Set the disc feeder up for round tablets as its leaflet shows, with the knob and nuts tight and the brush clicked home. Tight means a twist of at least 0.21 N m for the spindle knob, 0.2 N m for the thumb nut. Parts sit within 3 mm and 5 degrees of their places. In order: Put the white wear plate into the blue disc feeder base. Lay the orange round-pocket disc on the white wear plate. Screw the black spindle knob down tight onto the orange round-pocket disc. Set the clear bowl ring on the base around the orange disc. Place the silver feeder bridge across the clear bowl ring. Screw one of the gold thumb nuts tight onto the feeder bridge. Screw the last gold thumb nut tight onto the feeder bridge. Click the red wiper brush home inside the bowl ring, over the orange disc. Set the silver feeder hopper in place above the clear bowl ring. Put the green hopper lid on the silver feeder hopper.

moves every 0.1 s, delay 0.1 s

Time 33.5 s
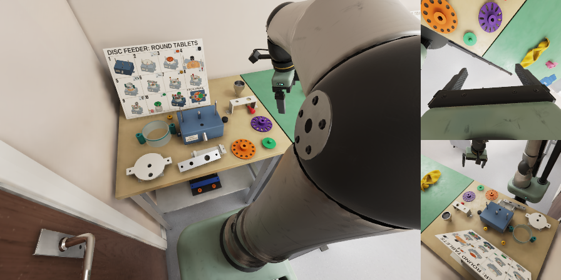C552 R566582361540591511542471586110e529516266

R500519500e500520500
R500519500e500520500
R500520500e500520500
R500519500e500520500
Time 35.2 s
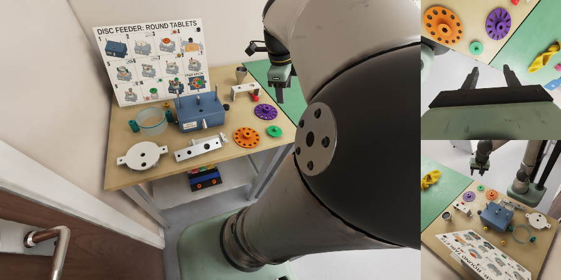C552 R557577359536593510552471580046e528516262

R441506483506535516500
R442509484505540517500
R445511485503543518500
R447512485500543518500
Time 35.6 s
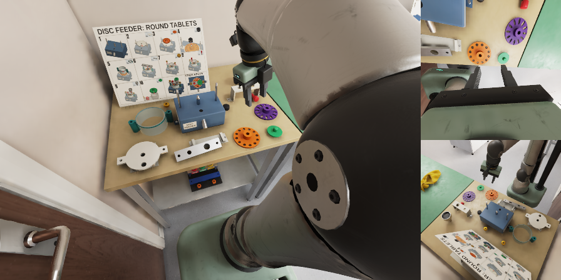C552 R532579352517598504591482538046e526516259

R448511485498543517500
R449511485495544516500
R449512485493544515500
R448513486490543514500
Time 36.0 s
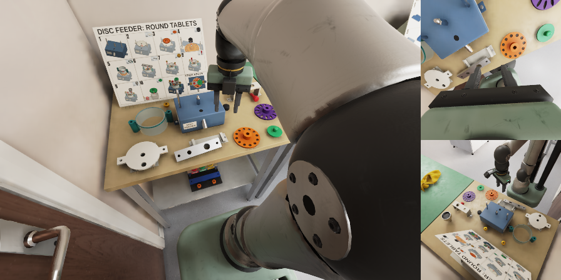C552 R509584345493600496596505474046e525516258

R447513485488543513500e494500501
R444513485486542512500
R442513484485539511500
R445513485486532509500
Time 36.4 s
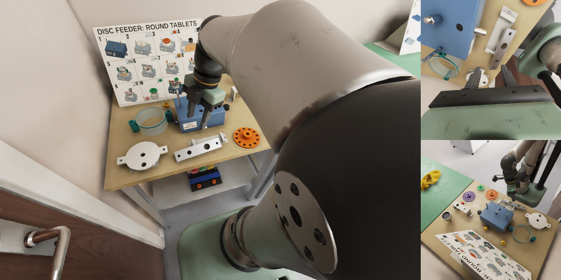C552 R485590338471595489560509421046e523516258

R451513486488523507500
R462511489493514505500
R473509493497507503500
R483508496
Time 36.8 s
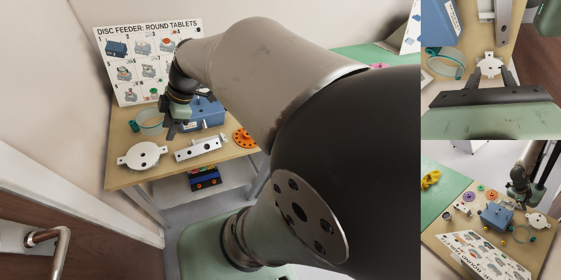C552 R466595333459590486533500406046e524516261

R490507498
R495504498
R498502499
hold
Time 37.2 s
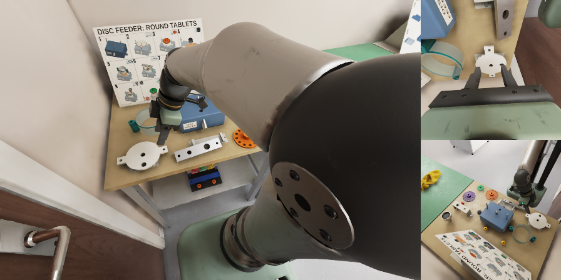C552 R462597331459590486532500405046e524516262

R500501501
hold
hold
hold
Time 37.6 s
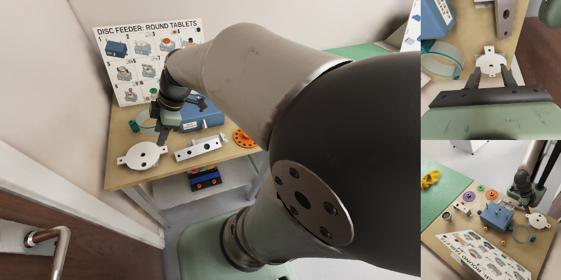C552 R462598332458590486532500405046e524516263

R500505500
R499511500
R499517501
R500521501
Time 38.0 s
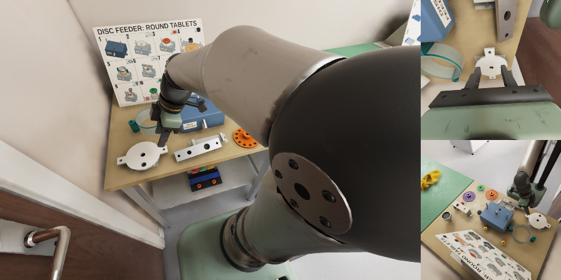C552 R462602332458590486532500405046e524516265

R499523501
R498522500
R498518499
R499514499
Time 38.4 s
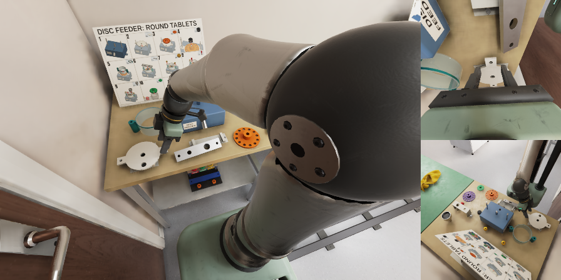C552 R461611332458590486532500405046e525516271

R499510500
R499507500
R500504499
R500502500
